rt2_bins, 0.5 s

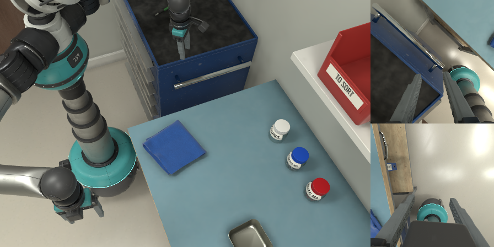R 360 -421 1088, 2 -2 -100, -81 -58 -1, 66. L 373 234 1087, 8 9 -99, 4 -100 -9, 40. Camera 673 -541 1962, -18 48 -86, 92 38 2

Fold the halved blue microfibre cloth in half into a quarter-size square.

0 128 128 128 128 128 128 44 127 131 128 127 129 130 126
